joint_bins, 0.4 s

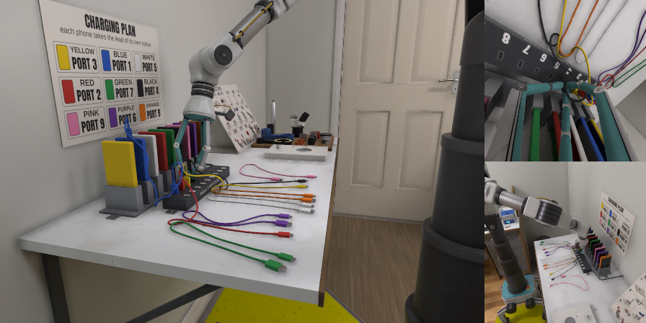R joints 77 37 -119 87 92 -36 -45, 581 -141 52, 5 32 -95, -5 95 32, 0, tips 0 -10 195, 4 3 200, -2 3 201. Torso joints 521. Base. Camera 214 562 286, 30 -92 -25, -95 -30 -2

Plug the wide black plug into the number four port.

127 122 136 112 158 111 89 108 128 128 128 128 128 128 128 128 128 128 128 128 128
